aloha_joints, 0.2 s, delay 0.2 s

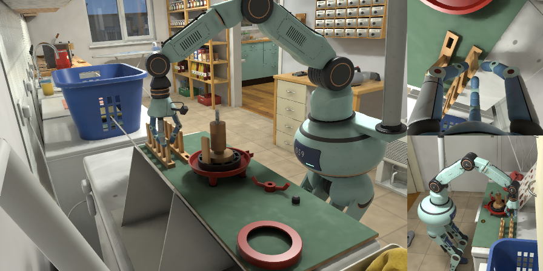R joints 8 39 75 1 58 -13, 581 -80 104, 0 0 -100, 100 9 0, 28, tips 0 -22 147, 19 11 146, -19 11 147. Torso joints 280. Base. Camera 809 881 473, -33 -88 -34, -93 37 -6
[0.135, 0.680, 1.317, 0.022, 1.014, -0.234, 0.20, 0.000, -0.022, 0.147, 0.019, 0.011, 0.146, -0.019, 0.011, 0.147, 0.280, 0.000, 0.000, 0.000]

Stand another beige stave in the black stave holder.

[0.135, 0.679, 1.317, 0.022, 1.014, -0.234, 0.09, 0.000, -0.014, 0.147, 0.013, 0.007, 0.146, -0.011, 0.006, 0.147, 0.280, 0.000, 0.000, 0.000]
